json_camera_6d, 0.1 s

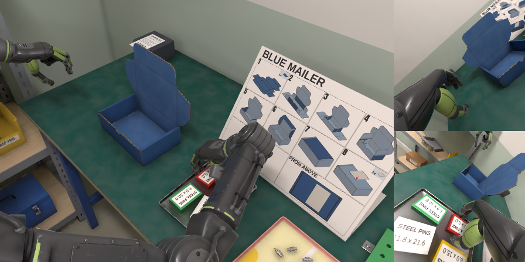R 29 118 868, -2 71 70, -74 -48 47, 41, tips 15 18 124, 23 74 125, 6 74 125, -10 40 59, -21 39 54. L -405 -164 983, 32 54 78, -79 61 -10, 46, tips 15 -16 124, 24 -77 125, 6 -77 125, -10 -40 66, -21 -39 59. Base. Camera 1506, 0 -73 -69
{"right": {"position": [0.029, 0.118, 0.868], "rotation": [-0.671, 0.510, -0.538, -0.741, -0.482, 0.468], "gripper": 0.041, "thumb": [0.015, 0.018, 0.124], "index": [0.023, 0.074, 0.125], "middle": [0.006, 0.074, 0.125], "ring": [-0.010, 0.040, 0.059], "little": [-0.021, 0.039, 0.054]}, "left": {"position": [-0.405, -0.164, 0.983], "rotation": [0.528, 0.584, -0.617, -0.788, 0.607, -0.101], "gripper": 0.046, "thumb": [0.015, -0.016, 0.124], "index": [0.024, -0.077, 0.125], "middle": [0.006, -0.077, 0.125], "ring": [-0.010, -0.040, 0.066], "little": [-0.021, -0.039, 0.059]}, "base": [0.000, 0.000, 0.000]}

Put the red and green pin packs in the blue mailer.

{"right": {"position": [0.020, 0.111, 0.848], "rotation": [-0.684, 0.501, -0.530, -0.729, -0.491, 0.477], "gripper": 0.026, "thumb": [0.016, 0.033, 0.122], "index": [0.023, 0.066, 0.124], "middle": [0.006, 0.067, 0.123], "ring": [-0.010, 0.041, 0.057], "little": [-0.021, 0.039, 0.053]}, "left": {"position": [-0.405, -0.164, 0.983], "rotation": [0.528, 0.584, -0.617, -0.788, 0.607, -0.101], "gripper": 0.046, "thumb": [0.015, -0.017, 0.125], "index": [0.023, -0.078, 0.125], "middle": [0.006, -0.077, 0.125], "ring": [-0.010, -0.040, 0.066], "little": [-0.021, -0.040, 0.059]}, "base": [0.000, 0.000, 0.000]}
